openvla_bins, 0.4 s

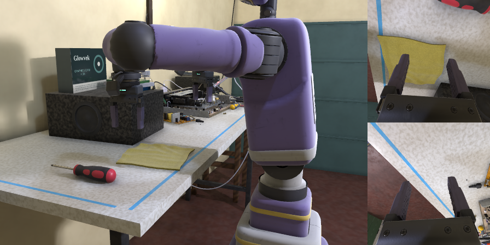R 65 -87 1133, -1 97 23, -67 -17 72, 54. L -137 1 788, -1 98 22, -97 -6 24, 56. Camera 298, 0 -98 -22

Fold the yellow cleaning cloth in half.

98 148 88 127 93 119 203 143 138 143 129 128 128 220
